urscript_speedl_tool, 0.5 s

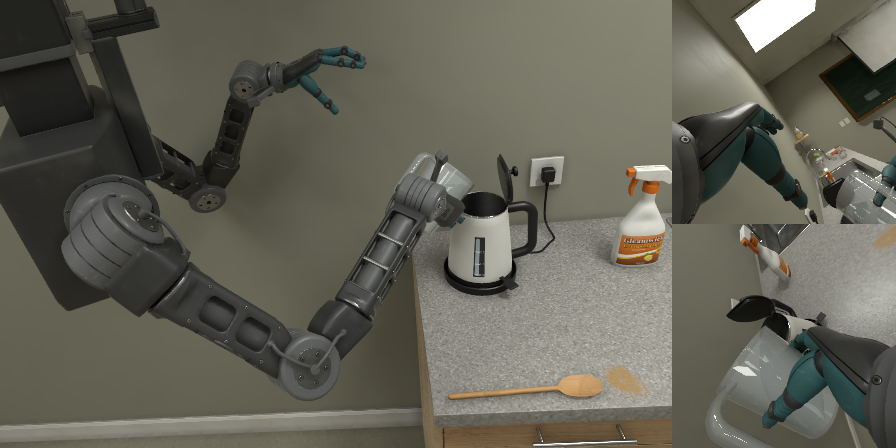R 140 596 977, -17 25 95, 73 68 -5, 96, tips 14 -7 124, 20 111 121, 3 110 124, -14 107 122. L -26 367 1080, 81 57 -11, -56 82 8, 96, tips 15 12 123, 21 -106 124, 4 -106 125, -13 -107 122. Base. Camera 890, -7 55 83, 99 13 0

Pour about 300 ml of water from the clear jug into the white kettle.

speedl(in_tool([0.006, 0.003, 0.001, 0.01, -0.03, 0.09]), a=5) # right
rq_move(22) # right
set_thumb([0.000, 0.000, 0.000]) # right
set_index([0.001, 0.002, 0.000]) # right
set_middle([0.000, 0.000, 0.000]) # right
set_ring([0.000, 0.000, 0.000]) # right
speedl(in_tool([0.000, 0.000, 0.000, 0.00, 0.00, 0.00]), a=5) # left
rq_move(0) # left
set_thumb([0.000, 0.000, 0.000]) # left
set_index([0.000, 0.000, 0.000]) # left
set_middle([0.000, 0.000, 0.000]) # left
set_ring([0.000, 0.000, 0.000]) # left
set_base([0.000, 0.000, 0.000])
